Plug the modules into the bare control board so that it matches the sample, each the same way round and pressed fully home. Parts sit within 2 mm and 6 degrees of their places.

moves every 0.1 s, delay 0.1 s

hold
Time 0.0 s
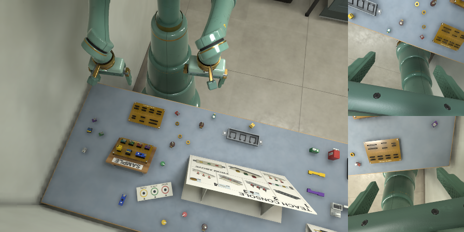C569 R440700361501600498401502515110e434637434 L522684351498600500401498514110e542638423

Le504500499
Le509500497
hold
hold
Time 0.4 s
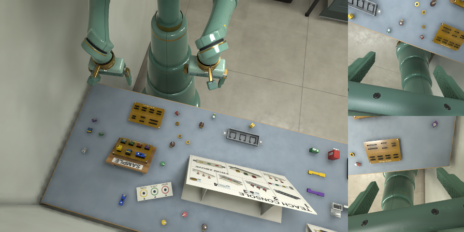C569 R440700361501600498401502515110e433637434 L522684351499600500401499514110e543638422

hold
hold
B501503504
B503509514
B506518528
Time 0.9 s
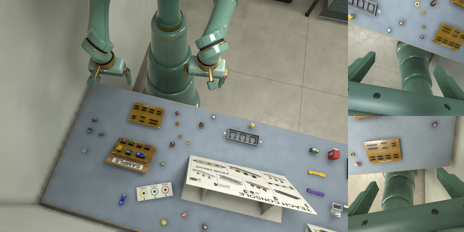C569 R440700361502600498401502515110e434637434 L522684351499600500401499513110e544638422

B509527542
B512535553
B513542562
B514547570
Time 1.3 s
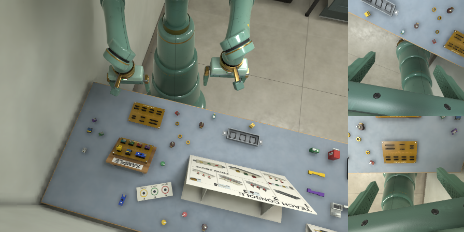C569 R461700350502600498400502503110e447637423 L544684351499600500400499502110e558638424

B514548573
B514549574
B514548572
B514545569
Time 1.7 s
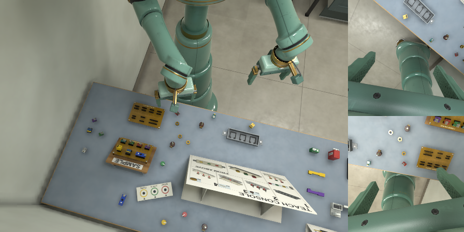C569 R504700339502600499402502482110e474637406 L584684356498600500402498481110e582638431

R500499501 B512539560
L498499501 B511533549
B509525537
B505515523
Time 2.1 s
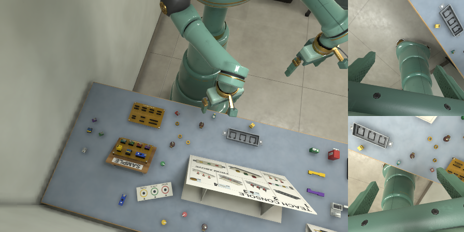C569 R541700336502600499407501464110e499637397 L617684368498600500407498463110e601638440

hold
hold
hold
hold
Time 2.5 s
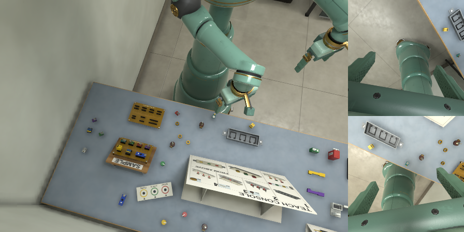C569 R549700336502600499408501461110e505637395 L623684371498600499409498460110e605638443

hold
hold
hold
hold
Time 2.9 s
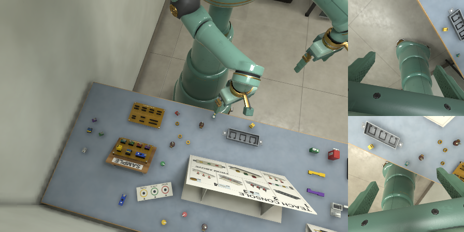C569 R549700336502600499408502461110e504637395 L623684371498600499409498460110e605638443

R499499501500502500460
R499499503500505500460
R499499506500509500460
R498500509500512500460
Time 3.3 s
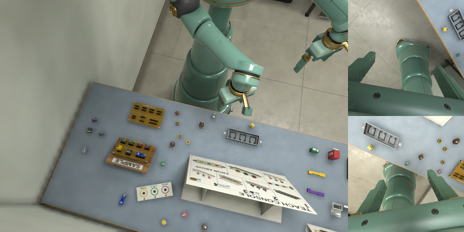C569 R548700337502600499407502464070e505637396 L623684371498600499409498460110e605638443

R496500510500515500500e498502510
R495500511500517500500e493503508
R496500511500517500500e492503508
R497500511500517500500e496502510
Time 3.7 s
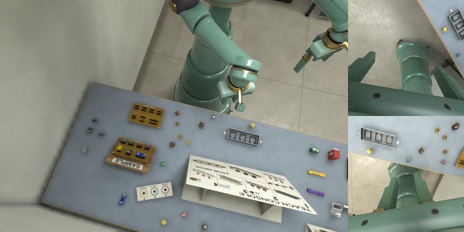C569 R547700340502600498401502484030e504638400 L623684371498600499409498460110e605638443

R497500512500517500500e496501510
R496500512500517500500e493501509
R495500512500517500500e491502508
R496500511500516500500e492502507
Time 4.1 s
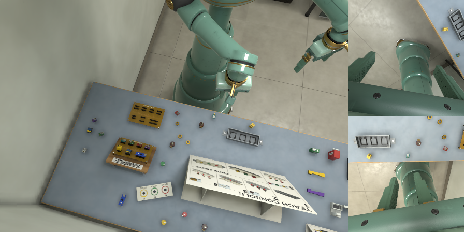C569 R545700345502600498401502510030e501639405 L623684371498600499409498460110e605638443

R497501510500515500500e496501508
R498501509501514500500e497501507
R499500507501511500500e498501506
R499499504500506500500
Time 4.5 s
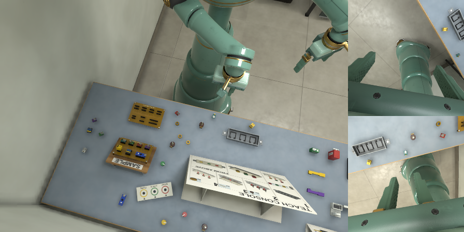C569 R543700350501600498405502533030e499639408 L623684371498600499409498460110e605638443

R499499503500503500500
R499500501
hold
R500500500
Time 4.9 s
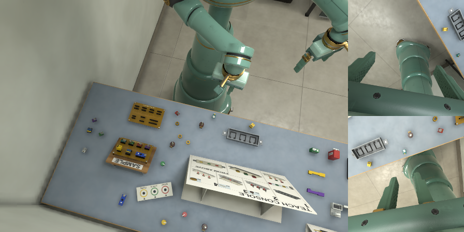C569 R543700351501600498408502538030e499640409 L623684371498600499409498460110e604638443

hold
hold
hold
R500499501
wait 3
R500502500 L500501500
R500506499e500504499 L500505500e500504500
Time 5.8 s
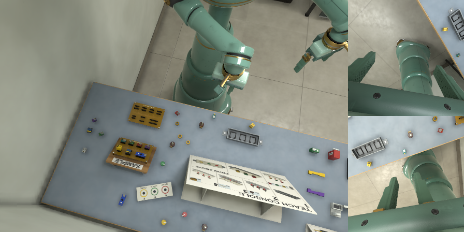C569 R543700351501600498408502538030e499640410 L623684371498600499409498460110e604638443

R500511499e500511499 L500510500e500511500
R500515500e500517500 L500515501e500517500
R500520500e500520500 L500520500e500520500
R500524501e499521499 L500524500e501521501
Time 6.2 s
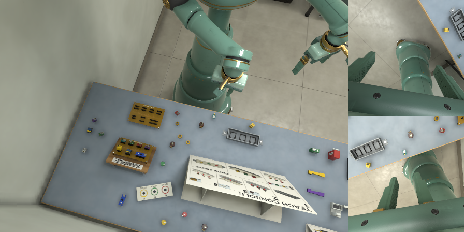C569 R543705351501600498408502538030e499644409 L623688371498600500409498460110e605642443

R500526500e498521499 L500525500e502521501
R500524500e499521499 L500524500e501521501
R499521500e499521500 L500522500e500521500
R499521500e500521501 L500521501e500521500
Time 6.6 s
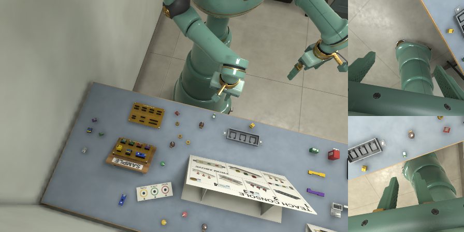C569 R543715351501600498408502538030e498653409 L623699371498600499409498460110e605651443

R500519500e500521501 L499519501e500521500
R500520501e500521500 L499520500e500521500
R500520500e500521500 L500519500e500521500
R500521500e500521500 L500520500e500521500
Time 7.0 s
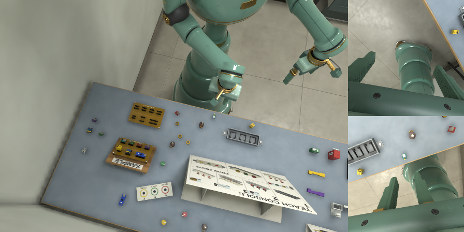C569 R543724351501600498408502538030e498662409 L623708371498600500409498460110e605660443

R500521500e500521500 L500521500e500521500
R500521501e500521500 L500522500e500521500
R500521501e500521500 L500521500e500521500
R500520500e500521500 L500520500e500521500
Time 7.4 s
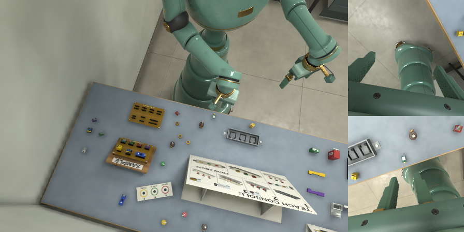C569 R543733351501600498408502538030e498671409 L623717371498600499409498460110e605669443

R500519500e500521500 L500519500e499521500
R500519500e500521501 L500519501e499521500
R499520500e500521501 L500520501e500521500
R500520500e500521500 L500520500e500521500
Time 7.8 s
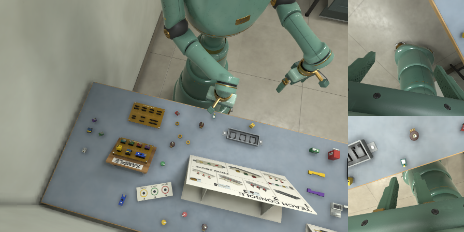C569 R543742351501600498408502538030e498680409 L623726371498600499408498460110e605678443

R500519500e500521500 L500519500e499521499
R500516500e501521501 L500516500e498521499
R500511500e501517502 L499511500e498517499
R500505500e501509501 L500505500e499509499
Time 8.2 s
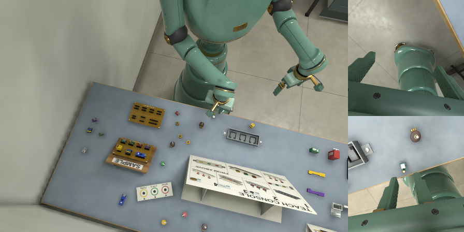C569 R543750351501600498408502538030e498689409 L623734371498600500408498460110e605687443

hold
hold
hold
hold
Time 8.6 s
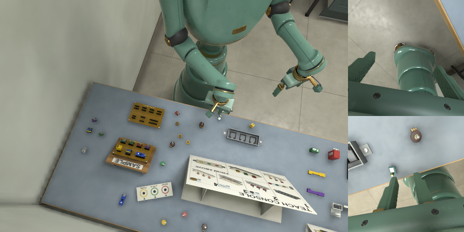C569 R543751351501600498408502538030e499691409 L623735371498600499409498460110e604690443

R502501499500501500500
R505502498500502500500e500500494
R509504497500504500500e503499491
R513506495500506500500e507499490
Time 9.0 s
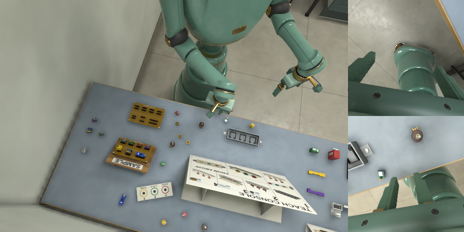C569 R544752350501600498408502540030e499691408 L623735371498600499409498460110e604690443

R516507494500507500500e509498487
R518507494500507500500e510498486
R518507494500507500500e509497485
R517508493500507500500
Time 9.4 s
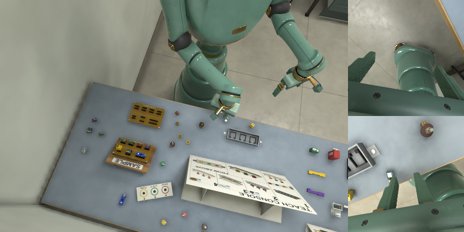C569 R550755348500600498412501548030e503690403 L623735371498600499409498460110e604690443

R513510494499506499500
R509512496499504499500
R505514499500502500500
R502515500500501500500
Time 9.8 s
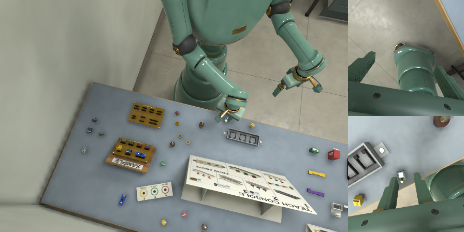C569 R556759345500600498417501556030e507689398 L623735371498600499409498460110e604690443

R500512501
R500508501
R500503500
hold
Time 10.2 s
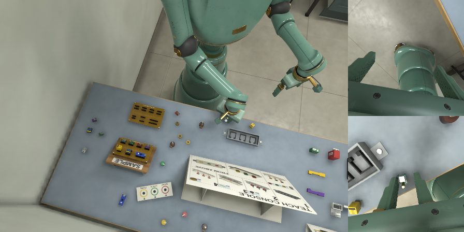C569 R556765345500600498417501556030e507688396 L623735371498600499409498460110e604690443

hold
hold
R502500499500502500500
R504501498
R504500498500502500500
